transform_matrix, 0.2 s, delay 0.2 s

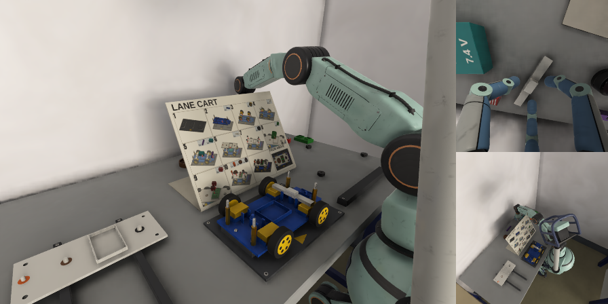R 621 -153 26, 0 -1 -100, 28 96 -1, 48, tips 0 -32 147, 28 16 147, -28 16 147. Base. Camera -90 543 360, 71 -60 -37, -64 -77 0
matrix: -0.960 0.280 -0.004 0.621 0.280 0.960 -0.007 -0.153 0.002 -0.008 -1.000 0.026; gripper: 0.048; thumb: 0.000 -0.032 0.147; index: 0.028 0.016 0.147; middle: -0.028 0.016 0.147
base: 0.000 0.000 0.000

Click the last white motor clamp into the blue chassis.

matrix: -0.959 0.283 -0.002 0.621 0.283 0.959 -0.005 -0.154 0.000 -0.006 -1.000 0.019; gripper: 0.046; thumb: 0.000 -0.029 0.147; index: 0.026 0.015 0.147; middle: -0.026 0.015 0.147
